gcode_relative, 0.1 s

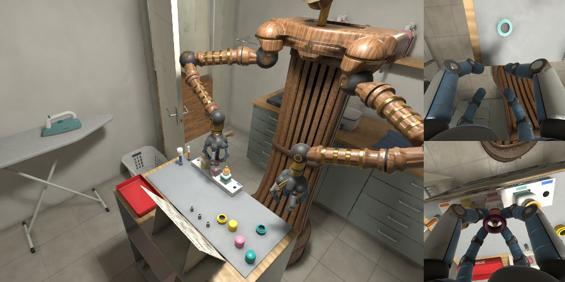R 459 -235 155, 0 0 -100, 84 54 1, 43, tips 0 -30 179, 31 0 179, 0 33 179, -32 0 178. L 448 243 193, 0 0 -100, 66 -75 0, 65, tips 0 42 179, 42 0 179, 0 -42 179, -42 0 179. Base. Camera 1236 554 1058, -56 -60 -57, -74 67 2

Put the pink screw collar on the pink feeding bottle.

T1 G91 G1 X-0.5 Y-0.6 Z-0.8 A0.0 B0.0 C0.0 S28.7
T2 G91 G1 X0.0 Y0.0 Z0.0 A0.0 B0.0 C0.0 S65.0
